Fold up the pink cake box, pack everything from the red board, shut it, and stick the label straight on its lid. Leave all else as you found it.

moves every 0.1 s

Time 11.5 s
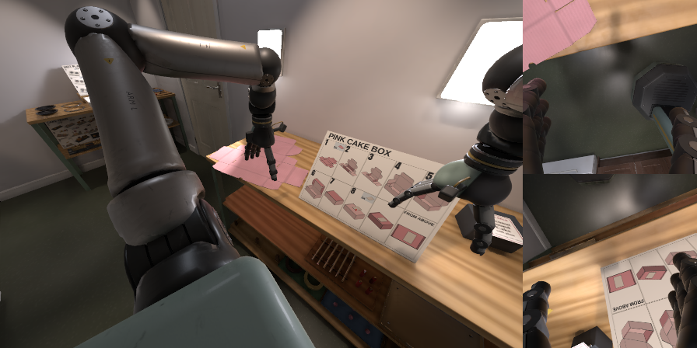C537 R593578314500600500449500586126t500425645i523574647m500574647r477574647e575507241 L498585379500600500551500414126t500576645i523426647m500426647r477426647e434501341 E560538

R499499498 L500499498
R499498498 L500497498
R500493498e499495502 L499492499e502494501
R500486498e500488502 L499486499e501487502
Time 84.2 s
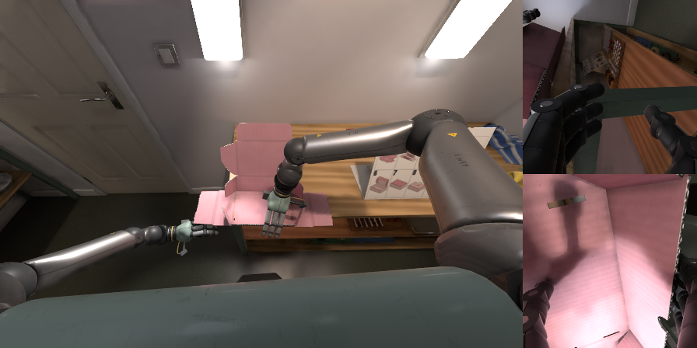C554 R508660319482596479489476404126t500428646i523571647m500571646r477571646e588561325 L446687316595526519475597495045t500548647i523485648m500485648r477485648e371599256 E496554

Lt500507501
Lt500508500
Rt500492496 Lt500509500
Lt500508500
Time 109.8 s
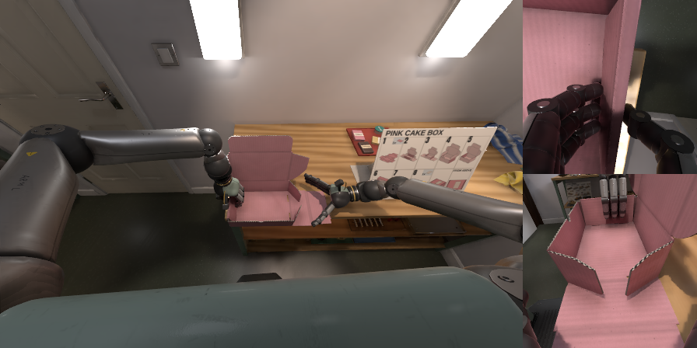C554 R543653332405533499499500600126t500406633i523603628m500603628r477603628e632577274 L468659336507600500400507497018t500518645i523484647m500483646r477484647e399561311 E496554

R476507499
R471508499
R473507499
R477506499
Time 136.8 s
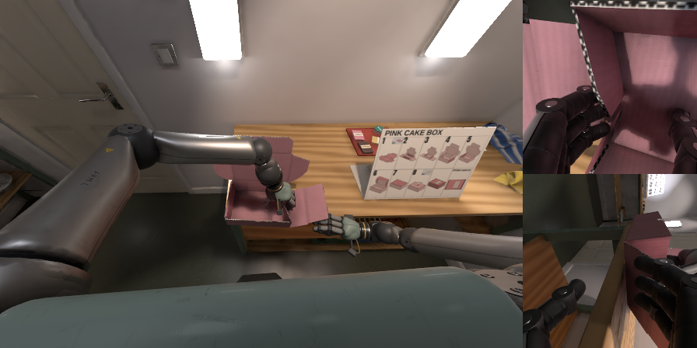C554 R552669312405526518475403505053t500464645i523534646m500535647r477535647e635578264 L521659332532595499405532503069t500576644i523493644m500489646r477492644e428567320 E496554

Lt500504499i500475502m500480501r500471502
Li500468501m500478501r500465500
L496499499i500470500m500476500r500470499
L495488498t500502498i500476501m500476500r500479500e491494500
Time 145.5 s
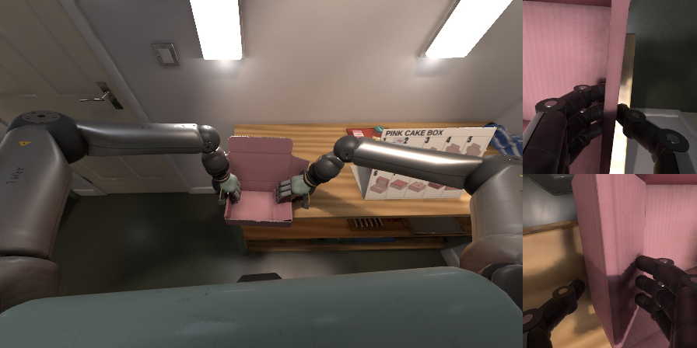C554 R524657337459591502409459504054t500464645i523535647m500535647r477535647e615571304 L466659340507600500400507504004t500512644i523491646m500491646r477491646e400555313 E496554

R501500499499500480500
R500499499499500481500t500500499i500498499m500498499e463488532
R501500499499500488500
hold
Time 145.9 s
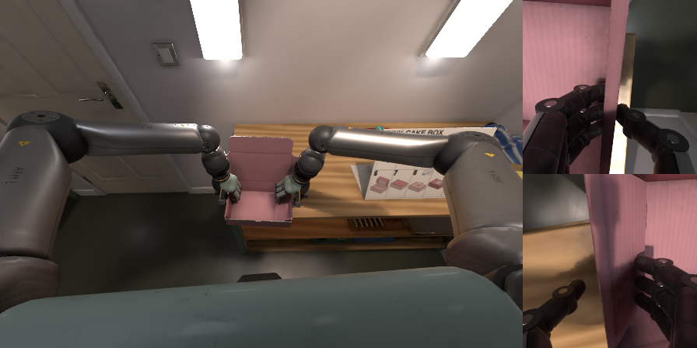C554 R525656337485599501401485505052t500464645i523534646m500534646r477534647e603567314 L466659340507600500400507504004t500512644i523491646m500490646r477491646e401555313 E496554

hold
Rm500499500
hold
Ri500499500
Rt500501500m500499500
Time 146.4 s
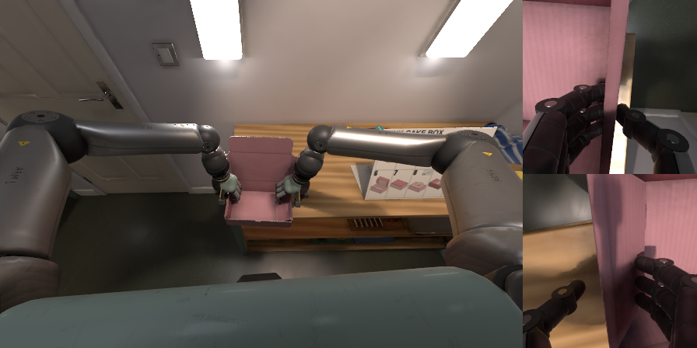C554 R525656337485599501401485505053t500464645i523534646m500534646r477534647e602567315 L466659340507600500400507504004t500512644i523491646m500490646r477491646e400555313 E496554

R500501499t500505500i500500501m500500501r500499500
Rr500499500
R500501500r500499500
R501502500t500505500r500499500
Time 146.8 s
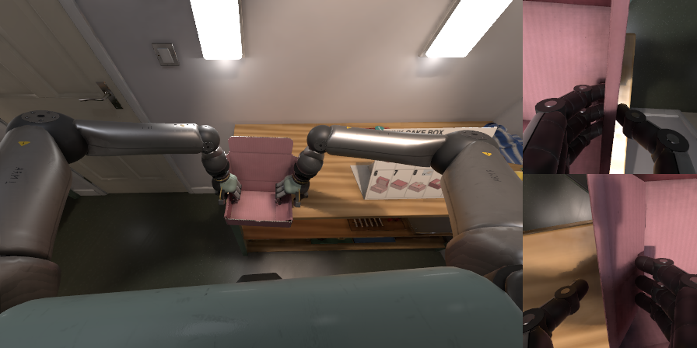C554 R525657337486599501401485505049t500468645i523535647m500535647r477534647e602567315 L466659340507600500400507504004t500512644i523491646m500491646r477491646e400555313 E496554

Rt500505500m500500499r500499500
Ri500500499r500499500
R500501500501500504500t500505500r500499500
R501501500501500508500t500505500r500499500
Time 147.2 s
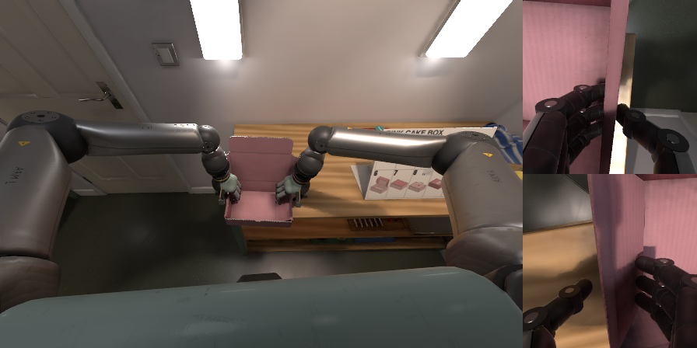C554 R525657337485599501401485505045t500472645i523535647m500535646r477534647e604568314 L466659340507600500400507504004t500512644i523491646m500490646r477491646e400555313 E496554

R502501499501500510500r500499500
R502501499500500510500t500504500r500499500
R502500499500500510500t500504500i500500501r500499500
R502500500501500510500t500504500
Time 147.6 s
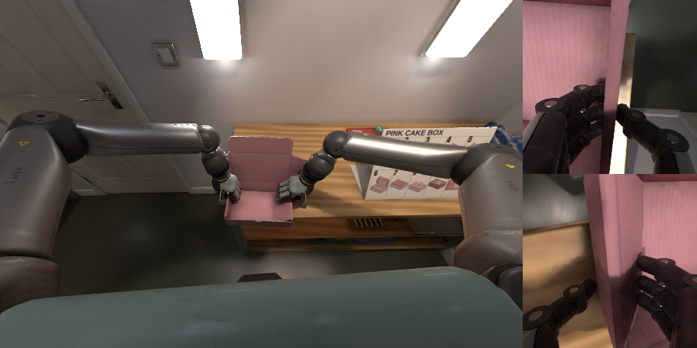C554 R525658337469595501405469505041t500477645i523536646m500536646r477536647e612569307 L466659340507600500400507504004t500512644i523491646m500490646r477491646e400555313 E496554

R501500500501500506500t500504500r500499500
Rt500504500m500500501
Rt500504500i500499499r500499499
Rt500504500
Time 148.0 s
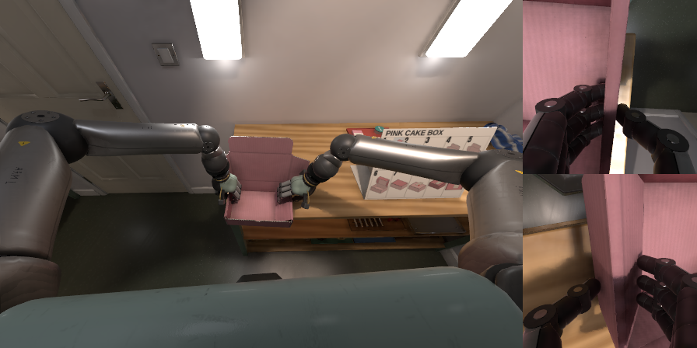C554 R526658337464593502407464504037t500482645i523537647m500537647r477537647e615570304 L466659340507600500400507504004t500512644i523491646m500490646r477491646e400555313 E496554

Rt500501500m500499500
Rt500511495i500492499m500492498r500492499
Rt500522489i500485498m500485497r500485498
Rt500530483i500481497m500481496r500480497
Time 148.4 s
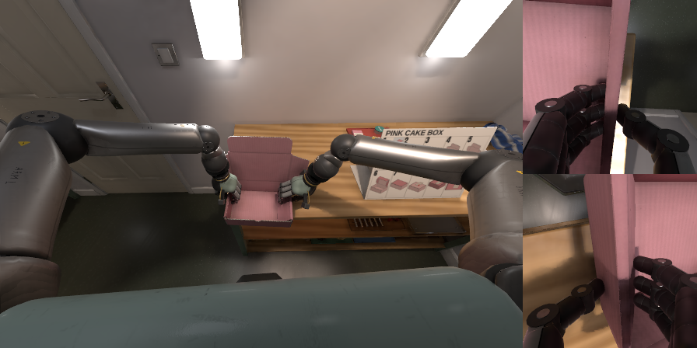C554 R526658337465594502407465505023t500489642i523530646m500530646r477530646e615570304 L465659340507600500400507504004t500512644i523491646m500491646r477491646e400555313 E496554

Rt500526485i500485497r500484497
R496498499t500522488i500486497m500486497r500486497
Rt500521489r500486497
Rt500498506i500492502m500492502r500492502
